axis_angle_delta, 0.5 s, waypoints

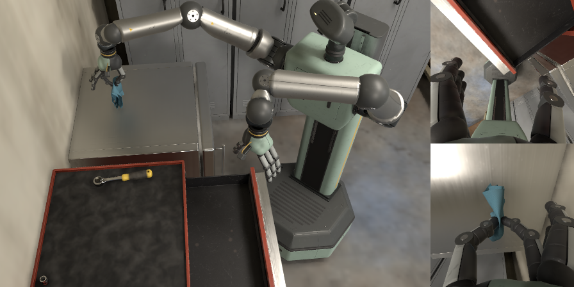R 506 -717 137, 7 -5 -100, 74 -67 8, 0, tips 0 -14 145, 23 78 145, 0 4 147, -23 87 141. L 526 17 244, 0 0 -100, 0 -100 0, 126, tips 0 76 145, 23 -74 147, 0 -74 147, -23 -74 147. Camera 1232 465 1339, -48 -42 -77, -65 76 -1

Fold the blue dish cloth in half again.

right position: 0.0 0.0 0.0; rotation: -0.16 -0.78 -0.61 0.1; gripper: 0.0; thumb: 0.0 1.5 -0.6; index: 0.0 0.0 0.0; middle: 0.0 -2.2 -1.2; ring: 0.0 0.1 0.0
left position: 0.0 0.0 0.0; rotation: -0.79 -0.36 -0.50 0.1
